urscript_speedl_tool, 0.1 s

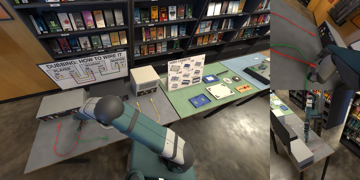R -426 737 257, 2 100 5, -95 0 30, 14, tips 17 26 106, 17 68 108, 6 43 74. Base. Head 6 52. Camera 750, 0 79 62, 100 0 0

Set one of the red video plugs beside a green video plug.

speedl(in_tool([0.002, -0.009, 0.034, -0.01, -0.02, -0.03]), a=5)
rq_move(217)
set_thumb([0.000, 0.000, 0.000])
set_index([0.000, 0.000, 0.000])
set_middle([0.000, 0.000, 0.000])
set_base([0.000, 0.000, 0.00])
set_head([0.00, 0.00])
